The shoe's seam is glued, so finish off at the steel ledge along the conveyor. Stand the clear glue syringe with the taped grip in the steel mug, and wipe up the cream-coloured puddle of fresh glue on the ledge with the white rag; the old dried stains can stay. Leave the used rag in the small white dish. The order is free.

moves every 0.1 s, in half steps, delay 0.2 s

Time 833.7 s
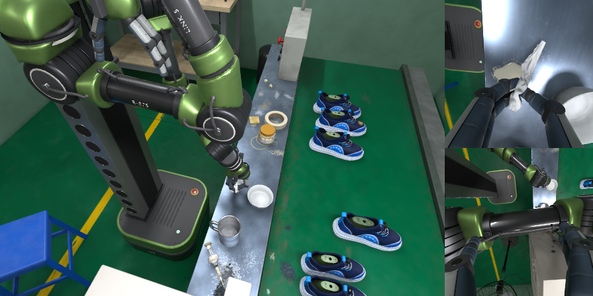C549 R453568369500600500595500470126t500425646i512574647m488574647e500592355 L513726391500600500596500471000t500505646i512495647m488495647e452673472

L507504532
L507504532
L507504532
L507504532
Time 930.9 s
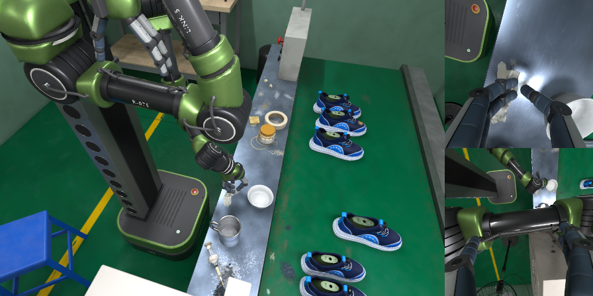C549 R454568369500600500595500470126t500425646i512574647m488574647e500592355 L510726387513599500599487496003t500511645i512490646m488491646e451672466

L474508462i500496502
L478508471
L485508481m500494503
Li500494503m500493503
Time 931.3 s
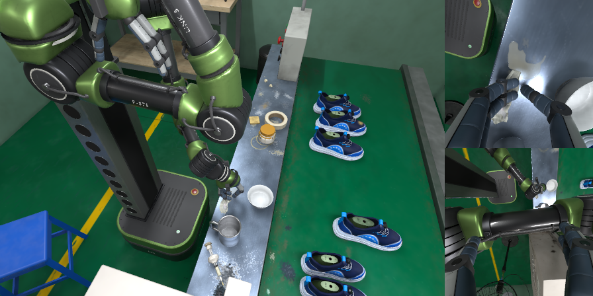C549 R453568369500600500595500470126t500425646i512574647m488574647e500592355 L505726380513599500599487496002t500511645i512492646m488493646e452671462

Lm500492503
Li500493503
Li500492503m500491503
Lm500490503
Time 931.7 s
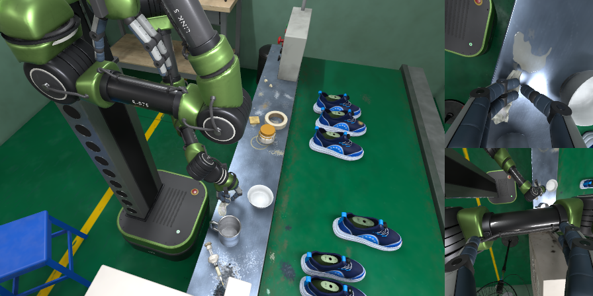C549 R453568369500600500595500470126t500425646i512574647m488574647e500592355 L505726378513599500599487496001t500511645i512493646m488493646e452671461

L498500501i500491504m500490504
Lm500490504
L497498499498502501500i500491503m500490504
L495490496
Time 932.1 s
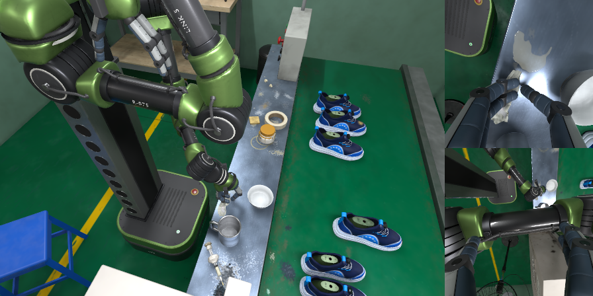C549 R453568369500600500595500470126t500425646i512574647m488574647e500592355 L505726378513599500599487496003t500511645i512491646m488491646e452671460

L492482491i500493502
L490476482
L492474474i500503499m500501499
L492478467i500506498m500506498
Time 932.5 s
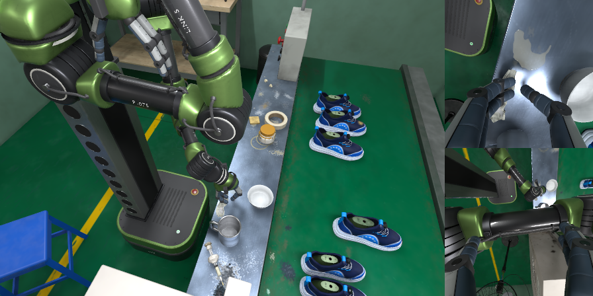C549 R454568369500600500595500470126t500425646i512574647m488574647e500592355 L504725377512599499599488496010t500511645i512484649m488483649e452671460

L491484465i500506498m500507497
L491492465
L489498466
L491506472
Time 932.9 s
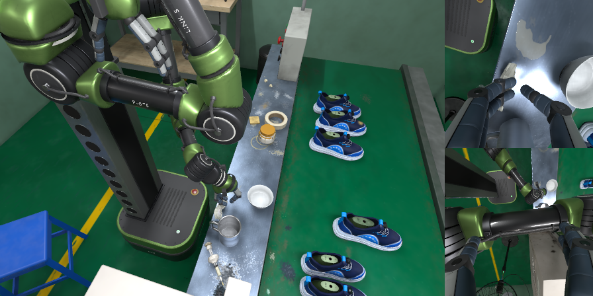C549 R453568369500600500595500470126t500425646i512574647m488574647e500592355 L503722372512599499599488496005t500511645i512489647m488488647e452669455

L493510478
L497512488
L498510494
L499506498
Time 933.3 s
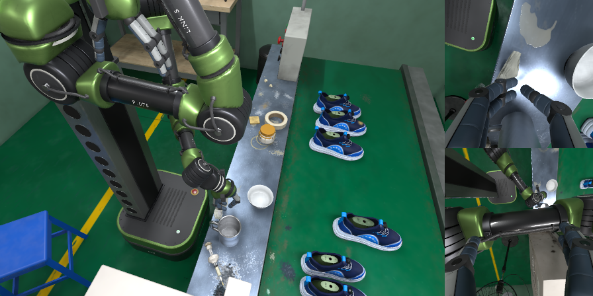C549 R453568369500600500595500470126t500425646i512574647m488574647e500592355 L502722368512599499599488496004t500511645i512489647m488490646e453668452

hold
hold
hold
L497496502500504500500
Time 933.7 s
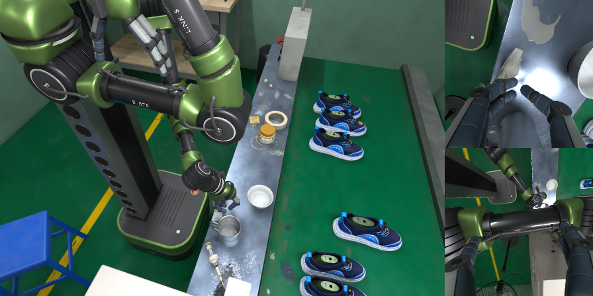C549 R454568369500600500595500470126t500425646i512574647m488574647e500592355 L502724367512599499599488496004t500511645i512490647m488490646e453667451

L494494502500510500500
L490492500500518500500
L486490497500524500500
L482492498501528502500
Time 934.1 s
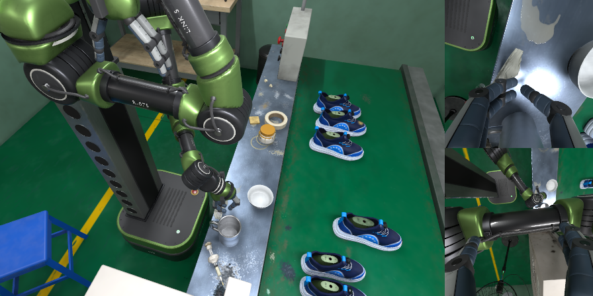C549 R454568369500600500595500470126t500425646i512574647m488574647e500592355 L501723367512599499599488493004t500511645i512490647m488490646e453668452

L480494499501530502500
L480498499500528500500
L483500497500522500500
hold
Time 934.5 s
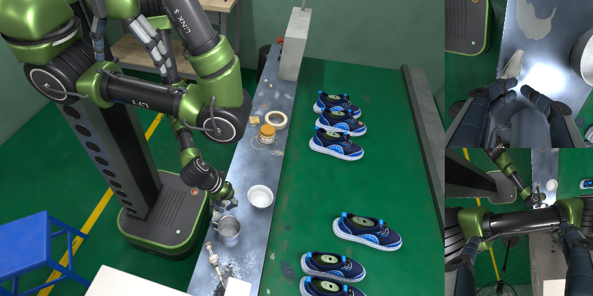C549 R453568369500600500595500470126t500425646i512574647m488574647e500592355 L499722366511599498597488479004t500511645i512490647m488490646e452669455

L493500500500508500500
L497500502
hold
hold
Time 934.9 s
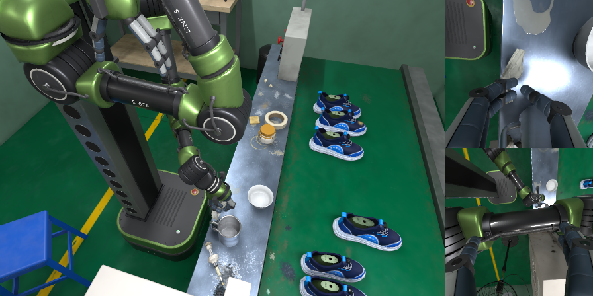C549 R453568369500600500595500470126t500425646i512574647m488574647e500592355 L497722366511599497595488471004t500511645i512490647m488490646e451669456

hold
L498500501
L497506499
L496510501
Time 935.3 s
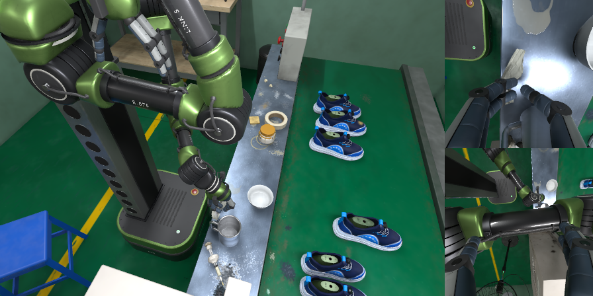C549 R453568369500600500595500470126t500425646i512574647m488574647e500592355 L497723366511599497595488470004t500511645i512490647m488490646e451669456

L496514501498500501500
L494514502
L494514502
L494512502
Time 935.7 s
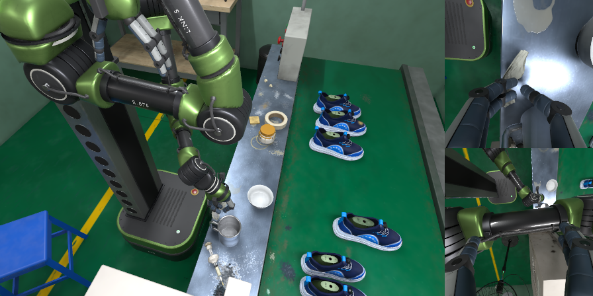C549 R453568369500600500595500470126t500425646i512574647m488574647e500592355 L497724365511599497595488470004t500511645i512490647m488490646e451669456

L496510501499500498500
hold
L498506501
L498504501
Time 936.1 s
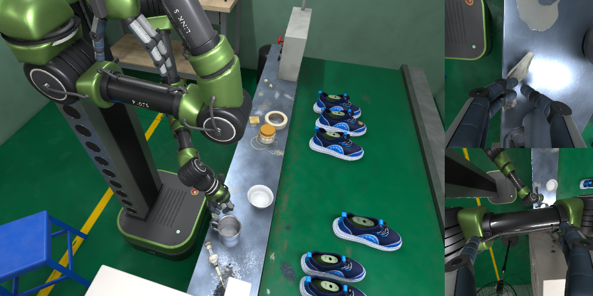C549 R453568369500600500595500470126t500425646i512574647m488574647e500592355 L496726365511599496595488471003t500511645i512491646m488490646e451670456

L498502501m500499501
hold
Li500498501
hold
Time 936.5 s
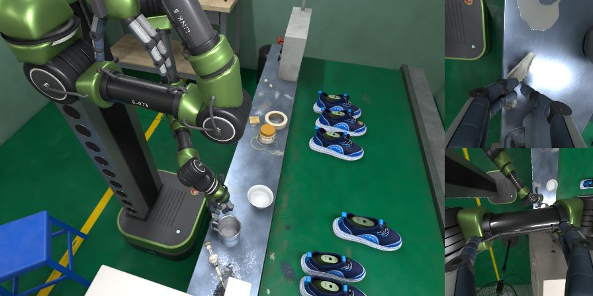C549 R453568369500600500595500470126t500425646i512574647m488574647e500592355 L496726365512599496595488471003t500511645i512491646m488491646e451670456

hold
L502502503i500497501m500498501
L508502504
L513500505
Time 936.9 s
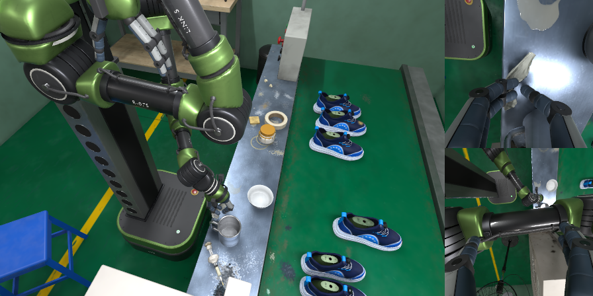C549 R453568369500600500595500470126t500425646i512574647m488574647e500592355 L496726365512599496595488470003t500511645i512491646m488491646e451670456

L519500507i500498501
L520500508m500499501
L520500508i500499501
L518500509
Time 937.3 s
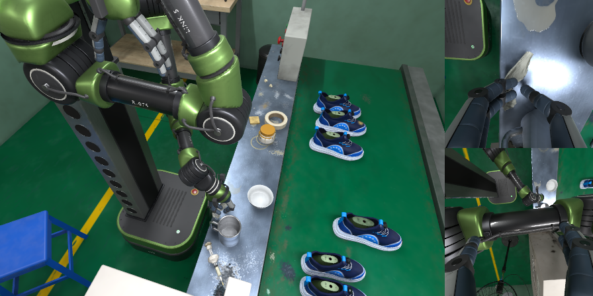C549 R453568369500600500595500470126t500425646i512574647m488574647e500592355 L498726366511599496595488470005t500511645i512489647m488489647e451670456

L518500509
L518500512
L518500512i500500501
L516500513
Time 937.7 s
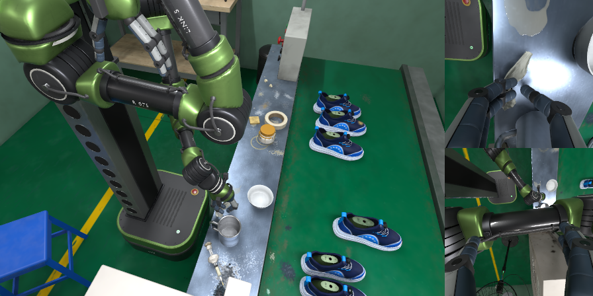C549 R453568369500600500595500470126t500425646i512574647m488574647e500592355 L501726367511599496595488471005t500511645i512489647m488489647e452670457

L515500514m500501499
L514500517
L514500517
L511500517i500500499
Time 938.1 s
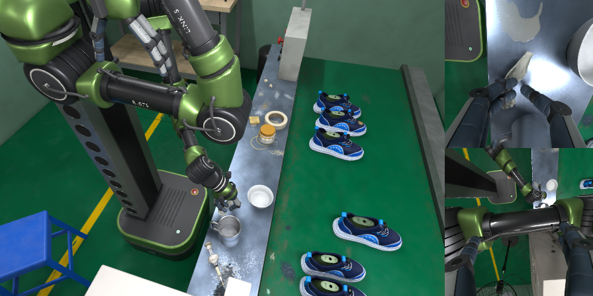C549 R453568369500600500595500470126t500425646i512574647m488574647e500592355 L503726368511599496595488470004t500511645i512490647m488490647e452670458

hold
hold
hold
hold
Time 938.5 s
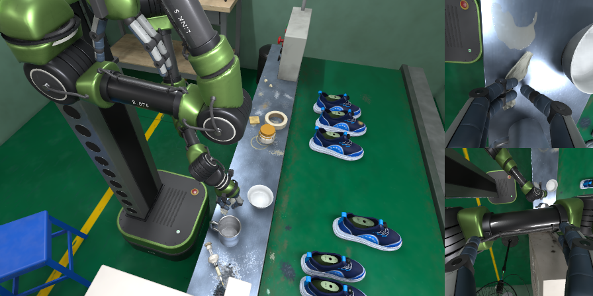C549 R454568369500600500595500470126t500425646i512574647m488574647e500592355 L505726370511599496595488470004t500511645i512490646m488490646e452670459

L499498503
L503500508
L506500513
L510502518
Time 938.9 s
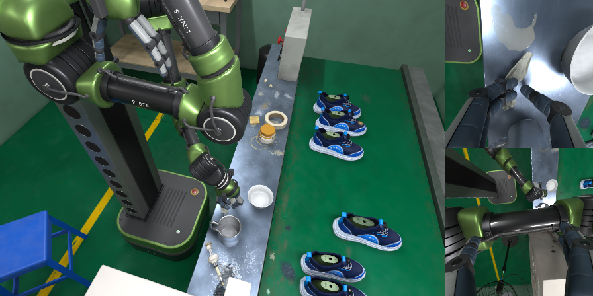C549 R453568369500600500595500470126t500425646i512574647m488574647e500592355 L505726370511599496595488470004t500511645i512490646m488490646e452670459

L512502518502500499500
L513502520
L512500521
L512500521i500499501
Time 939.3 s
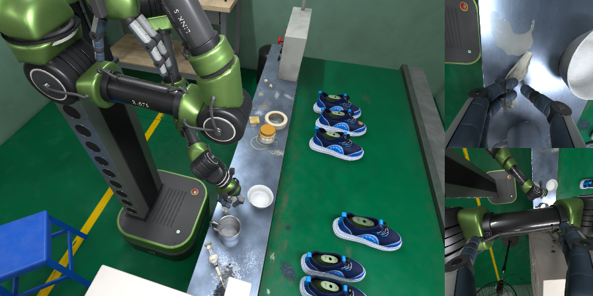C549 R453568369500600500595500470126t500425646i512574647m488574647e500592355 L507726373512599496595488471004t500511645i512490646m488490646e453671461

L510500522
L511500519m500499501
L512500521i500499501
L511500519
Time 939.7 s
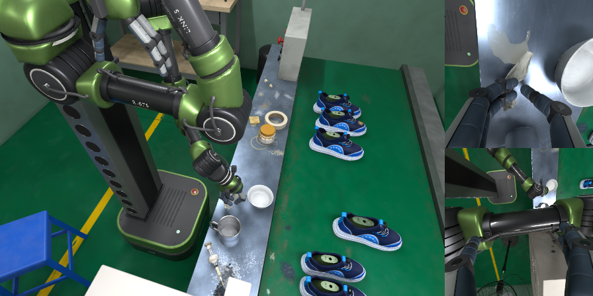C549 R453568369500600500595500470126t500425646i512574647m488574647e500592355 L509726376512599497595488470003t500511645i512491646m488490646e452671463

L510502522
L507500522
L508500523
L508500523i500498501
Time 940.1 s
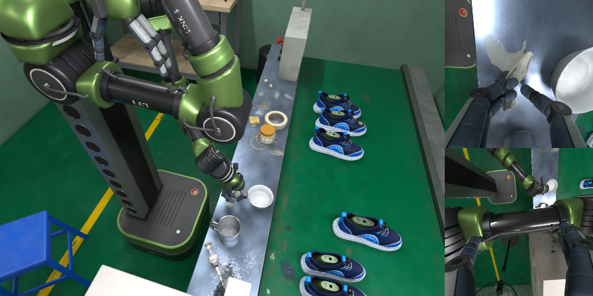C549 R453568369500600500595500470126t500425646i512574647m488574647e500592355 L511726379512599497595488470003t500511645i512491647m488490647e452672465

L508502523
L507500522m500499500
L506500523
L506500523
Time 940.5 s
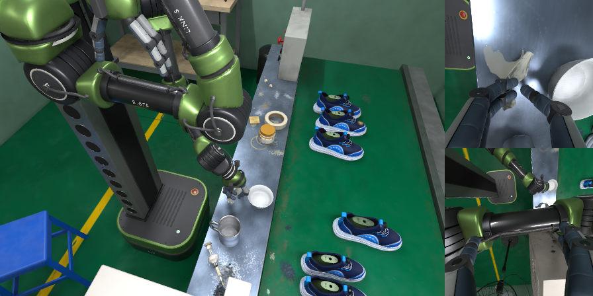C549 R453568369500600500595500470126t500425646i512574647m488574647e500592355 L512726382512599497595488470004t500511645i512490647m488490647e452673467

L507502524
L504500524
L501500523
L497500521
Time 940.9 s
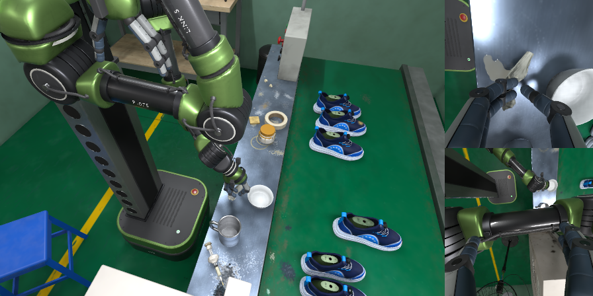C549 R453568369500600500595500470126t500425646i512574647m488574647e500592355 L513726385512599497595488470004t500511645i512490647m488490647e451673470

L492502520i500498501
L487502516
L483502514
L480502513i500497501
